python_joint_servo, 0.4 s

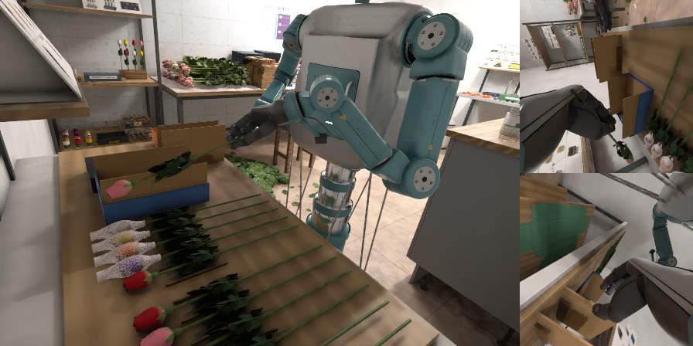R joints -42 49 -9 130 8 7 -68, 316 -219 889, 96 0 -26, -1 100 -4, 29, tips 15 24 124, 21 68 125, 4 69 125. L joints 17 15 -23 131 30 -70 -71, 472 75 998, 82 -1 -58, 1 100 0, 0, tips 14 -42 123, 21 -50 125, 5 -51 124. Torso joints 338. Base. Camera 767 604 1219, -51 -74 -43, -84 54 7
right.servo_j([-0.740, 0.849, -0.157, 2.263, 0.146, 0.120, -1.183])
right.gripper.move(0.029)
right.move_thumb(0.015, 0.024, 0.124)
right.move_index(0.021, 0.068, 0.125)
right.move_middle(0.004, 0.069, 0.125)
left.servo_j([0.298, 0.262, -0.396, 2.279, 0.521, -1.229, -1.246])
left.gripper.move(0.000)
left.move_thumb(0.014, -0.042, 0.123)
left.move_index(0.021, -0.050, 0.125)
left.move_middle(0.005, -0.051, 0.124)
torso.move(0.338)
base.move(0.000, 0.000, 0.000)

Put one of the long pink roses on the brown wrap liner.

right.servo_j([-0.748, 0.849, -0.142, 2.250, 0.148, 0.142, -1.182])
left.servo_j([0.467, 0.196, -0.724, 2.210, 0.266, -1.219, -0.965])
left.move_thumb(0.017, -0.051, 0.120)
left.move_index(0.021, -0.043, 0.122)
left.move_middle(0.005, -0.049, 0.123)
torso.move(0.339)
